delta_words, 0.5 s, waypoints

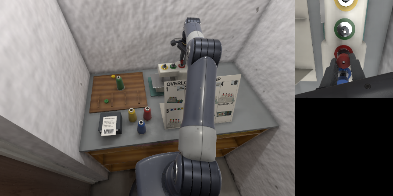R 222 594 714, 0 100 0, -44 0 90, 25. Base. Head -7 54. Camera 818, 0 81 59, 100 0 0

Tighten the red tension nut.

R left 3 down 2 near 1 cw 60 tipleft 1 close 12 B500500500 E500500
